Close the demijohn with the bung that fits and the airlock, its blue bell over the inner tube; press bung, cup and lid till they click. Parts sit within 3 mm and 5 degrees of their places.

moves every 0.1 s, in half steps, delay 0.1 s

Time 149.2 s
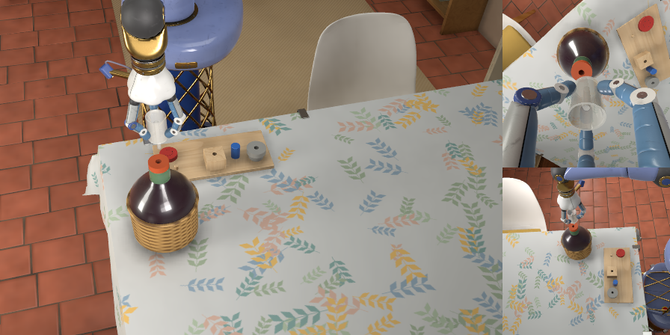C546 R462692461500600500576499565033t500477646i521512646m478513646e458620542

R497522492
R498514500
hold
hold
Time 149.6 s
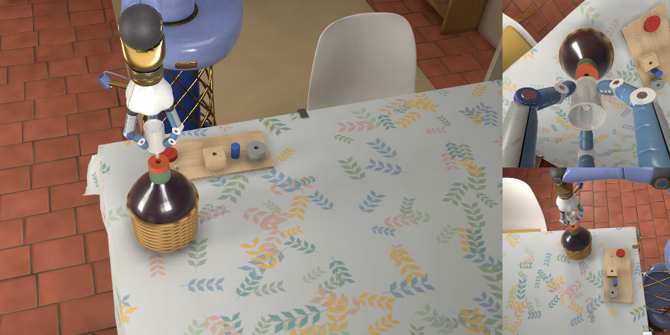C546 R462695460500600500576500565033t500477646i521512646m478513646e458621541

hold
R500500500
R500504502
R500506502
R500508502
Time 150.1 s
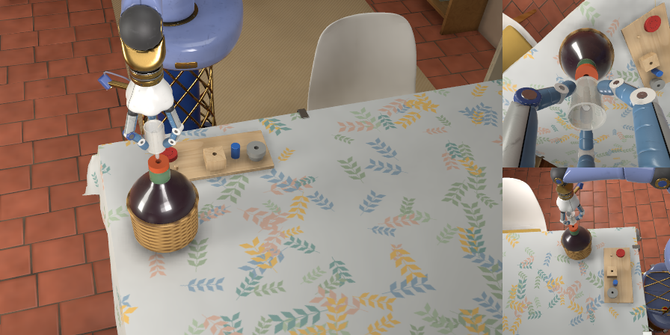C546 R462696460500600500576500565033t500477646i521512646m478513646e458621541

R500510500
R500510500e508502499
R500508500
R500508500
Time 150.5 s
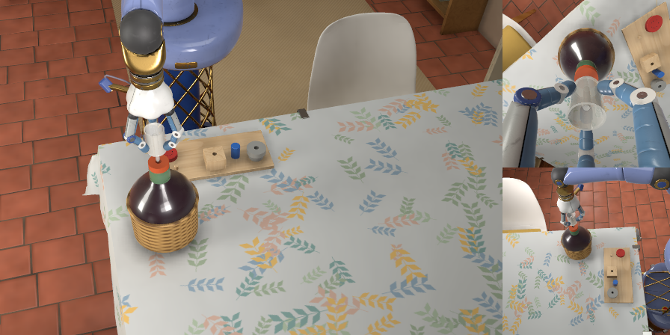C546 R462698460500600500576500565033t500477646i521512646m478513646e459621541

R500510500
R500510500
R500508502
R500508502
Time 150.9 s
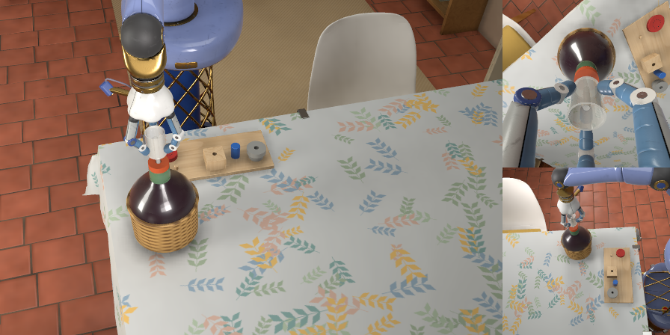C546 R462700460500600500576500565033t500477646i521512646m478513646e459622540

R500508500i475485485m526483484
R500510500
R500510500
R500510500
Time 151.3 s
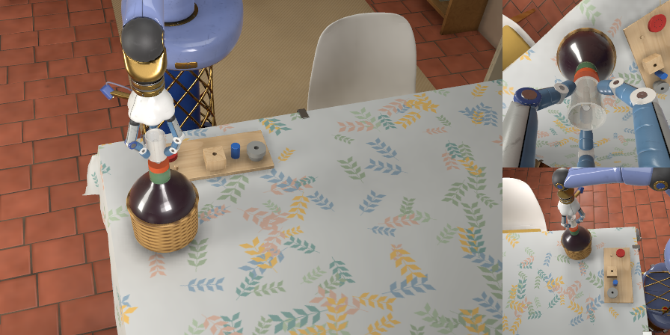C546 R462702460500600500576500565033t500477646i521512646m478513646e459622540

R500508500
R498508500
R498508502
R500510502
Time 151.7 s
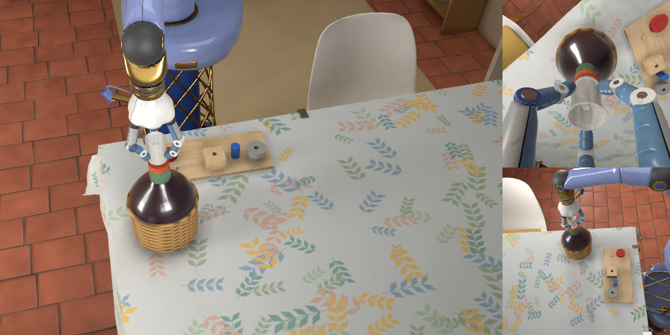C546 R462704460500600500576500565033t500477646i521512646m478513646e458623540

R500510502
R500510500
R498506500
hold
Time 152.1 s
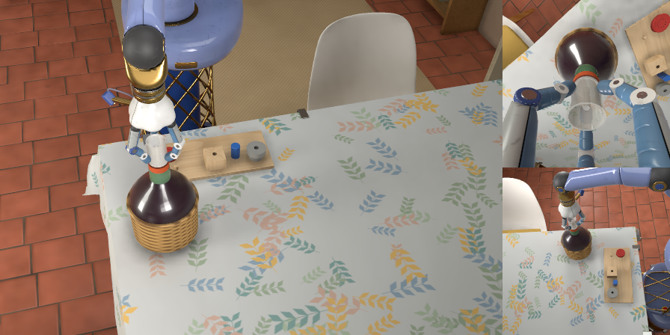C546 R462706460500600500576500565033t500477646i521512646m478513646e459623539

R500500500
hold
hold
hold
hold
hold
R498498502
hold
hold
R498496500
hold
hold
hold
hold
hold
R500498500
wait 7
R500500500t499516493i482489490m519488490
Rt500505498i494497498m506496498
Rt500499500i501500500m499500500
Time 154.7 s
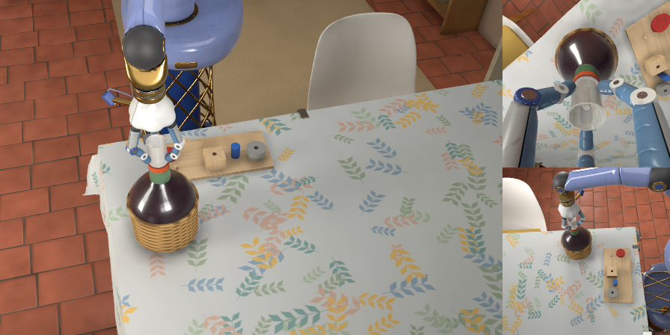C546 R462706460500600500576500565036t500475647i523513646m477514647e459623539

Rt500499500i501500500m499500500
Rt500498500i501501500m499500500
Rt500498500i501501500m498501500
Rt500493500i505503500m495503500
Rt500491500i508505500m492504500
Ri506504500m494503500
hold
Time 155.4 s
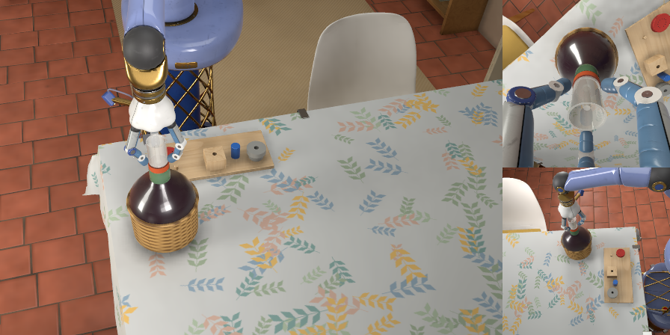C546 R462706460500600500576500565051t500467647i529517646m471517647e459623539

hold
hold
R500496500
R498486502
R498474502
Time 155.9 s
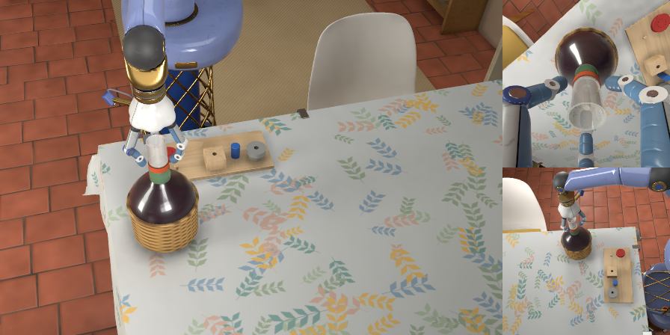C546 R462705460500600500576500565055t500465647i531518647m469518647e459623540

R498464502
R500460500
R500458500
R500458500
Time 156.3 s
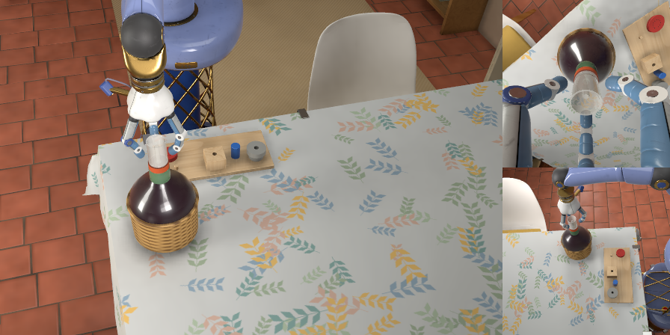C546 R462698460500600500576500565055t500465647i531518646m469518647e458621541

R500464500
R500474500
R500486500
hold
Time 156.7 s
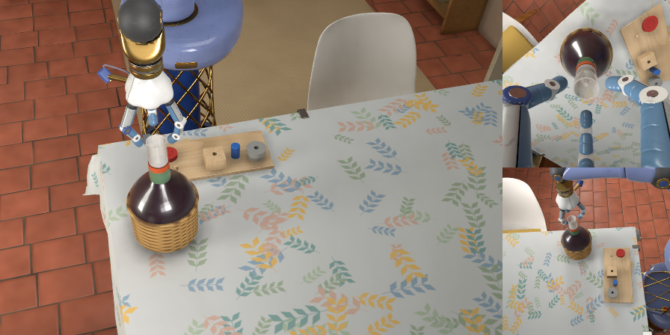C546 R462691460500600500576500565055t500465647i531518646m469518647e458620542

hold
R500498502t500501500m501499500
R504494510500502500500t500506500i495497500m506497500
R509490519500506500500t500511500i490494500m510494500
R516488526500508500500t500504499i496497499m505497499
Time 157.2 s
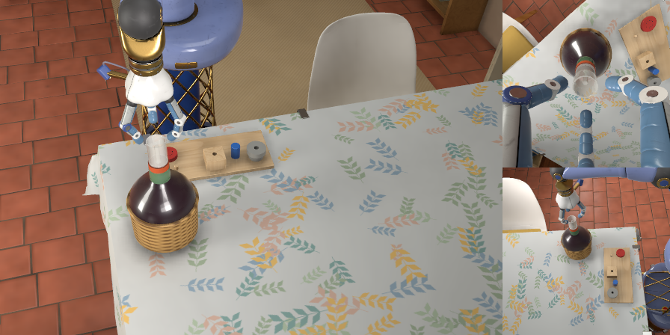C546 R462690462500600500576500565049t500468647i529517647m472516647e459618543

R521488529500510500500t500511496i487492495m514492494
R522494535500512500500t500503500i497498500m503498500
R525500541502514500500t500504499i496497499m505497499
R529504544502516500500t500509497i488493495m512493495
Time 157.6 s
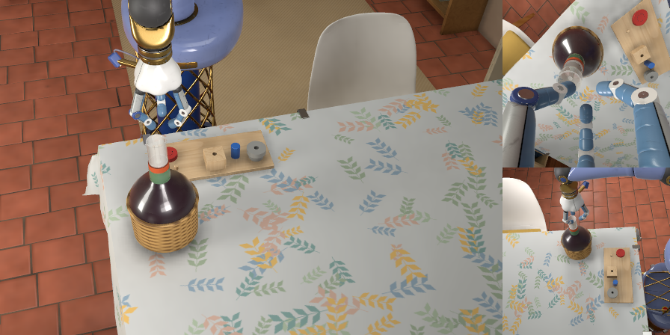C546 R467689468500600500581500558029t500477645i519511645m481511645e461611550

R532508548502516500500t500500501i500500501m501500500
R535510551500516500500t500505499i493496498m507496498
R537512555500518500500t500494503i507505504m491505504
R539516554502518500500
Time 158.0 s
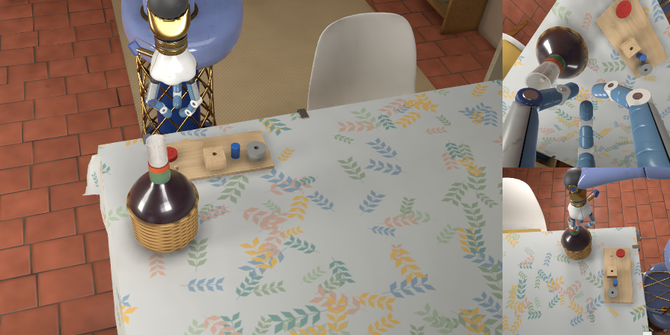C546 R474691478500600499588500548017t500481645i514508644m487507643e464605558

R539522556502520500500
R537526557502520500500
R537530557500522500500
R537536557500522500500i501500500
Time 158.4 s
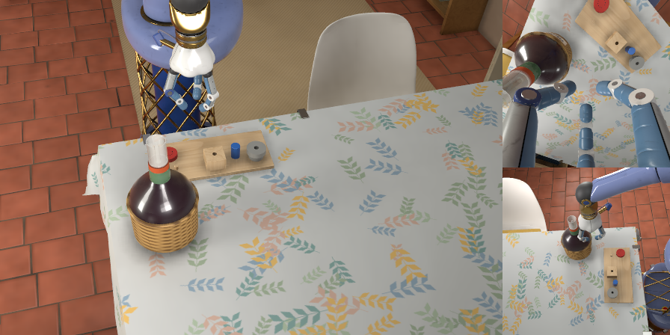C546 R482696490500600500594500535031t500476647i520512646m479512646e467600565

R537538557502522500500
R535540555502522500500
R535544553500522500500
R535548553500522500500
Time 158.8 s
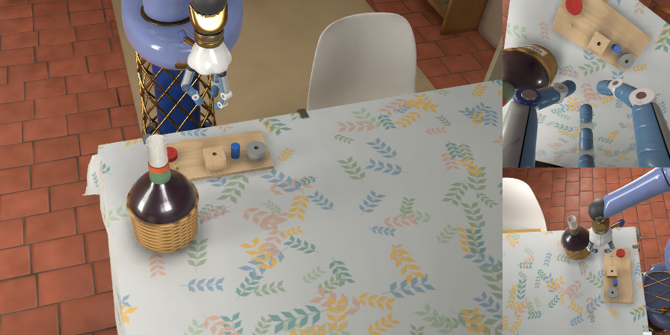C546 R489704502500600500598500519032t500476647i521512646m479512646e470598569

R535550551502520500500
R532554546502520500500
R529556542500520500500e530508499
R524558537500520500500e532512497
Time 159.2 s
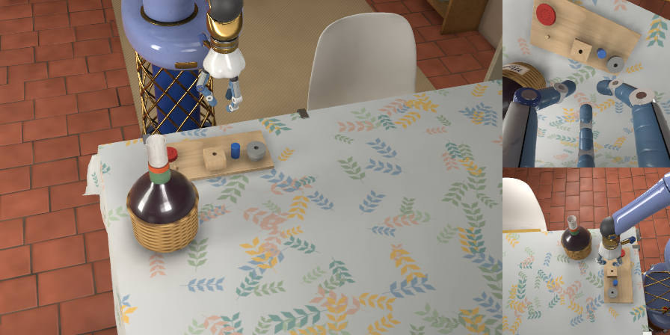C546 R496716512500600500600500503032t500476647i521512646m479512646e475599570

R521558531500520500500
R516562526500520500500
R511562518500520498500
R506562511500518498500
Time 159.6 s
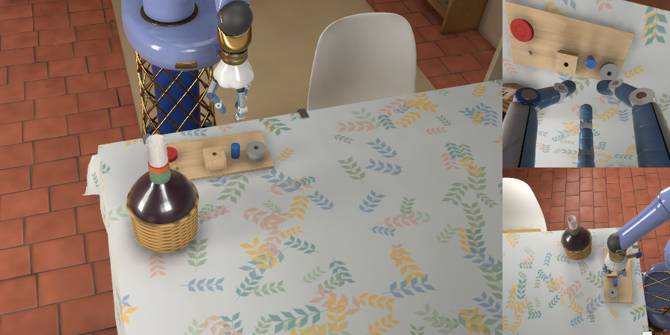C546 R501728519500600500599500489032t500476647i521512646m479512646e481604566

R501558506500516500500
R501554504500514500500
R500550502500514500500
R500546500500514500500
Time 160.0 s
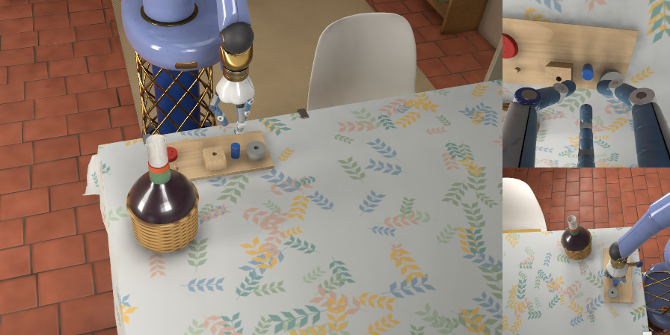C546 R501741520500600501597500477032t500476647i521512646m479512646e486610560

R500540500500512500500
R500534500498510498500
R500526500498508498500
R498516502
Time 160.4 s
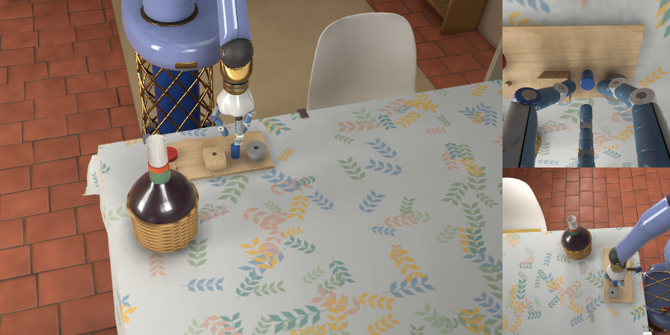C546 R501749520500600500595500469032t500476647i521512646m479512646e488615556

hold
hold
hold
hold
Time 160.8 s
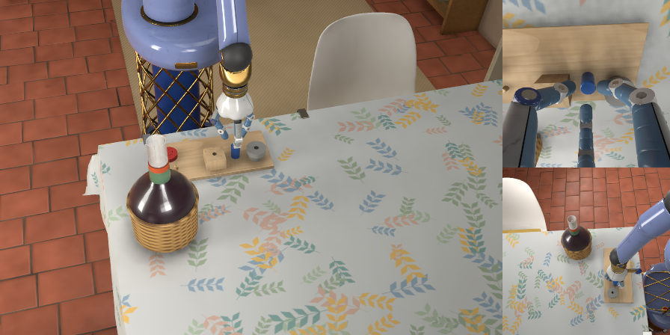C546 R501750520500600500595500468032t500476647i521512646m479512646e488615555

R502504500
R502508500
R502510500
R502510500
R502512500
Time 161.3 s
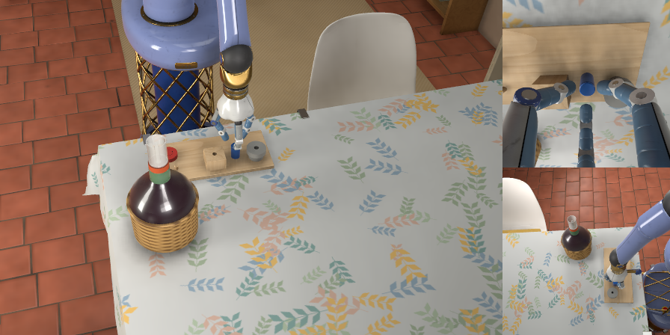C546 R501752520500600500595500468032t500476647i521512646m479512646e489617554

R502512498
R500512498
R500510500
R500510500
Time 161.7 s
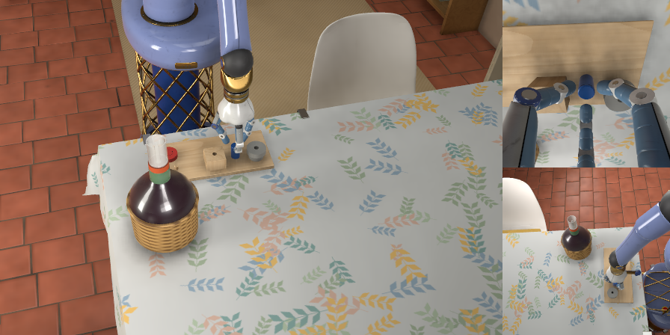C546 R502755520500600500595500468032t500476647i521512646m479512646e489619553

R500510500
R500512500
R500510500
R500504500
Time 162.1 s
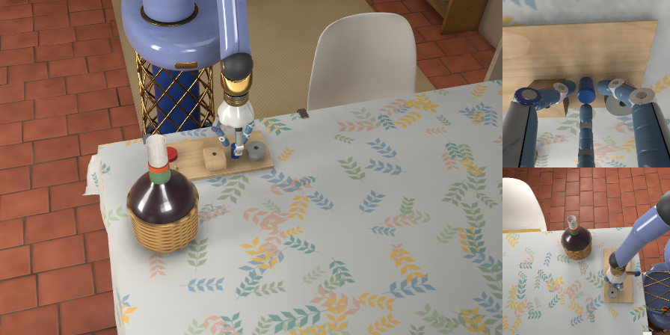C546 R502757520500600500595500468032t500476647i521512646m479512646e490620551

hold
hold
Rt500505500i496498500m504498500
hold
Rt500505500i496498500
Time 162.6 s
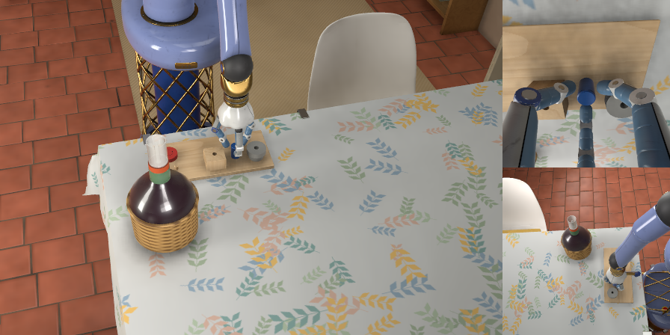C546 R502757520500600500595500468028t500479647i519511647m481511646e490620551

Rt500505500i496497500m504498500
Ri496497500m504498500
Rt500502499i498499499m502499499
Rt500505497i493496496m506496496
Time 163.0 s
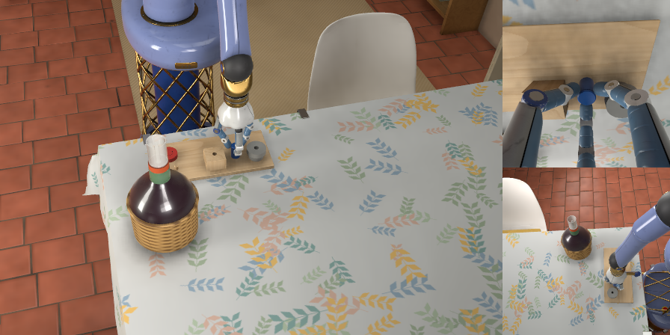C546 R502757520500600500595500468021t500482647i516509647m484510647e490620552

Rt500509495i488493493m511493493
Rt500511495i487492493m512493494
hold
hold
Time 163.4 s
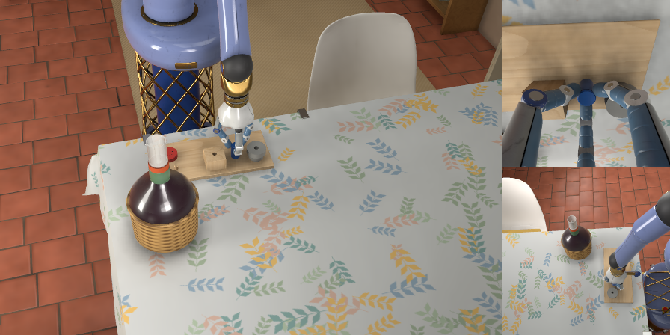C546 R502757520500600500595500468018t500484646i515509646m485508645e490620551

hold
R500488500
R500476500
R500466500
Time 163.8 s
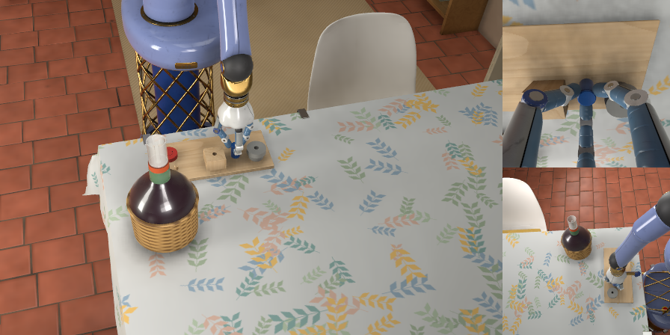C546 R502756520500600500595500468018t500484646i515509646m485509645e489619553

R500462500
R500458500
R498454498
R498448498
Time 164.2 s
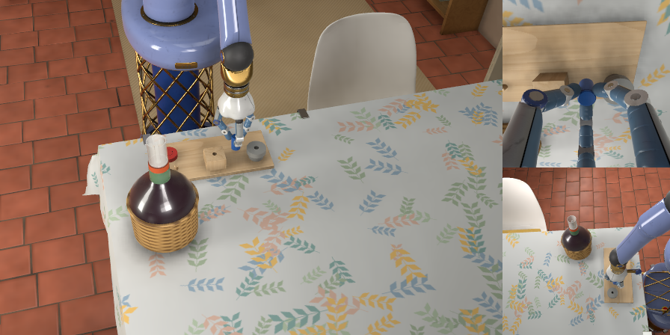C546 R502747520500600500595500468018t500484646i515509646m485509645e487613558

R498442498e491466534
R497438496
R497436494
R494434489
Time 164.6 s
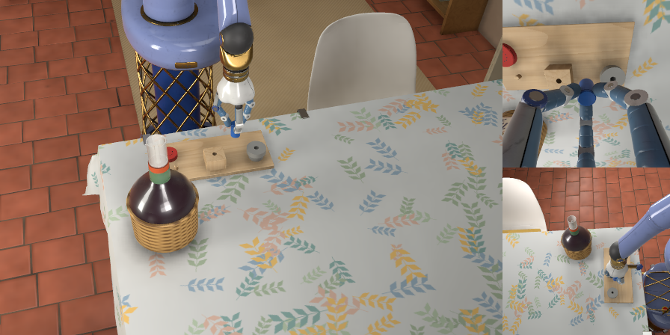C546 R501735519501600500595499468018t500484646i515509646m485509645e484605565

R492430487
R492430485
R489430483
R487426480
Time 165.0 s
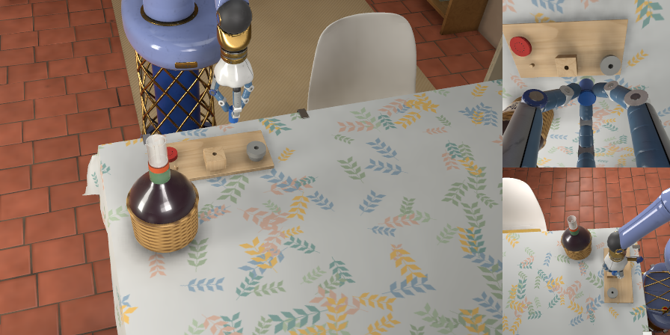C546 R500720516501600500595499468018t500484646i515509646m485509645e479599571

R482426477
R479430469
R478434463
R475438457
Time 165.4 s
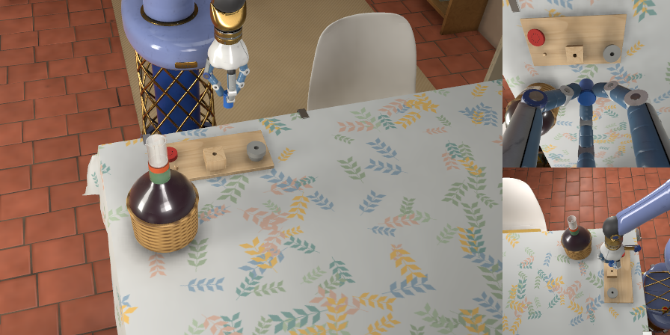C546 R496705511501600500595499468018t500484646i515509646m485509645e474596575

R470442452
R465448449
R463454445
R463458443
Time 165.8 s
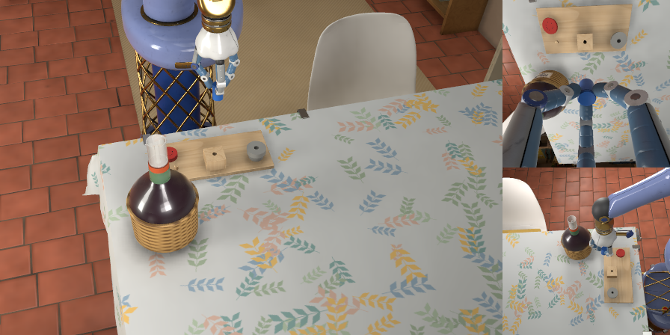C546 R489693500500600500595500468018t500484646i515509646m485509645e471597572

R460462442
R460468442
R458474442500502500500e500522464
R458478442
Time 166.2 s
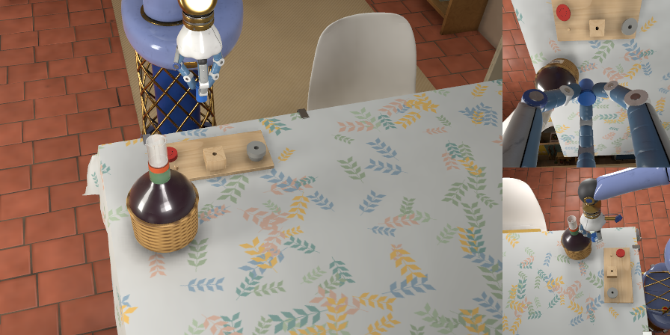C546 R481685488500600500595500468018t500484646i515509646m485509645e470601565

R461482444t500509496i488491493m512495495
R461488444
R461494444
R463498447
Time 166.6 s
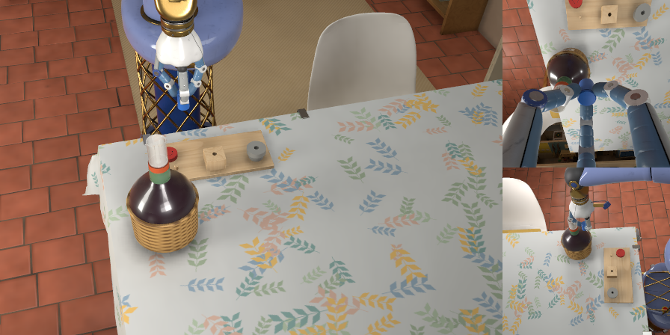C546 R472682476501600501594500467018t500484646i516509646m486509646e468607555

R468500452
R471502458
R471504460
R474506464
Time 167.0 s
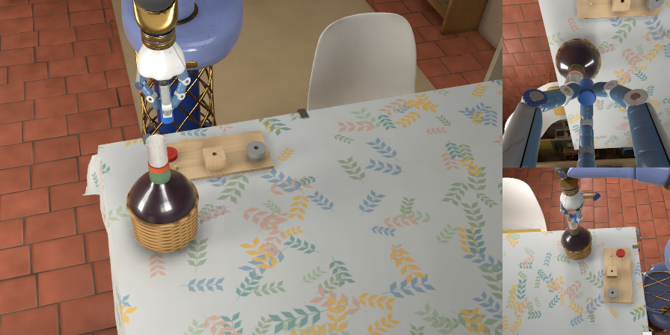C546 R466682466500600501594500467018t500484646i516508646m486509646e465615547

R479510469i487492493m510494495
R486516478
R492518489
R497512496
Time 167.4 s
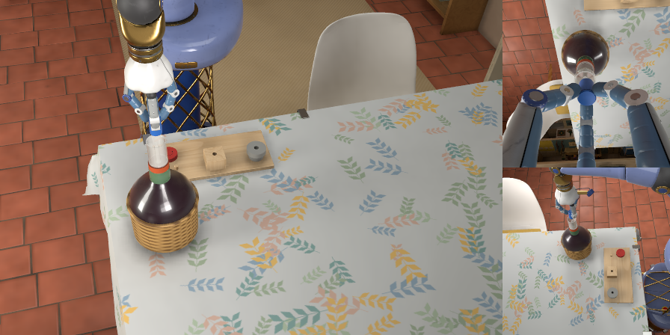C546 R462685461500600501594500467018t500484646i516509646m485509646e463620542

R500504498498500500500
hold
hold
hold
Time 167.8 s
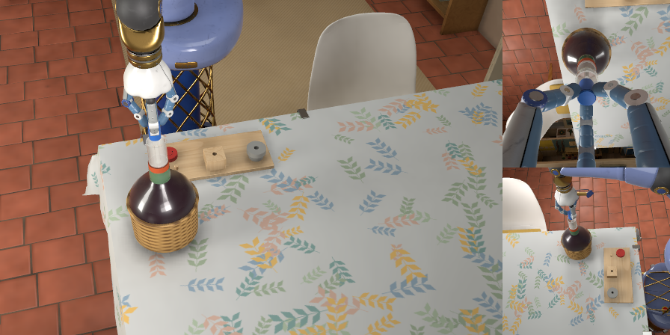C546 R462686460500600500594500467018t500484646i516509646m485509646e463620542

R500502500
R500508500
R500510502
R500510502
R500510500
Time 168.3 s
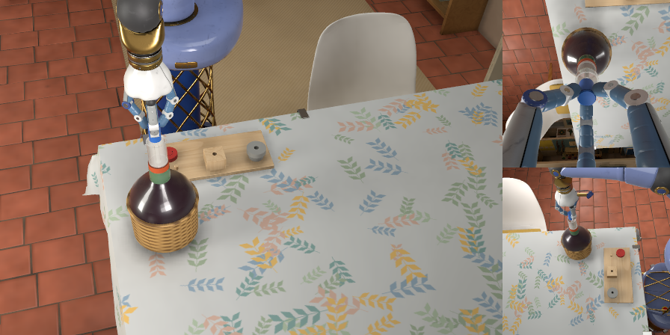C546 R462688460500600500594500467018t500484646i516509646m485509646e464620542

R500512500
R498512500
R500512500
R500512500
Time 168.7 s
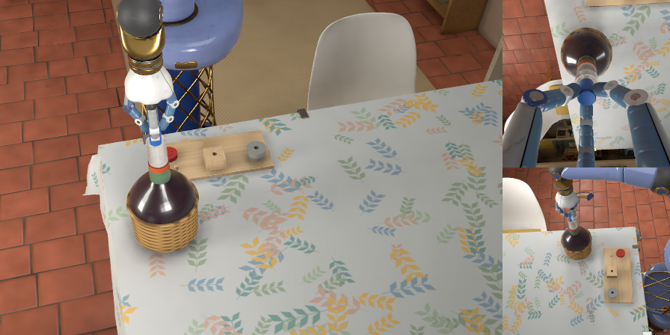C546 R461690460500600500594500467018t500484646i516509646m485509646e464620542

R500512500
R500510502
R500510502
R500508500
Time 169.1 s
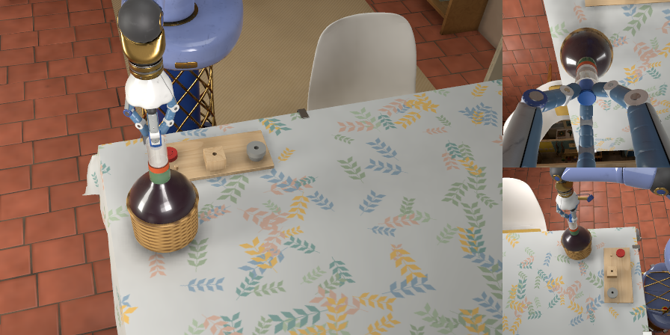C546 R462693460500600500594500467018t500483646i516509646m485509646e464621542

hold
hold
hold
Rt500506497i491495496m507495497
Rt500501499i498499499m502499499
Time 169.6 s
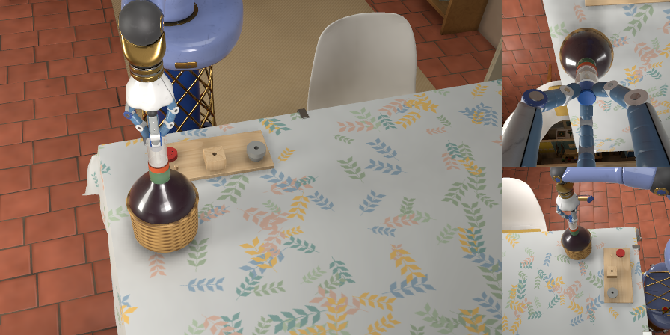C546 R462694460500600500594500467018t500483646i516509646m485509646e464621541

Rt500499500i501500500m500501500
Rt500499500i501501500m499501500
Rt500498500i501501500m498501500
Rt500498500i502501500m498501500
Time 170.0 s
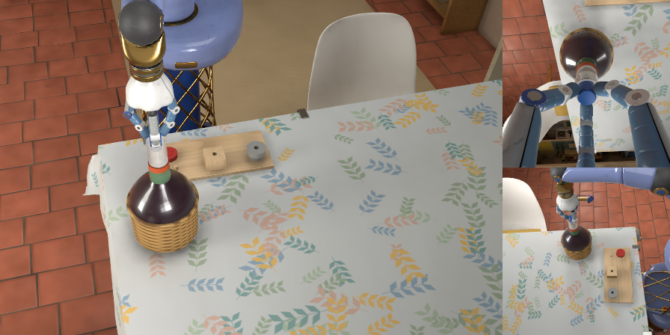C546 R462694460500600500594500467022t500481646i517510646m484510646e464621542

Rt500495500i504502500m496503500
Rt500495500m496502500
hold
hold
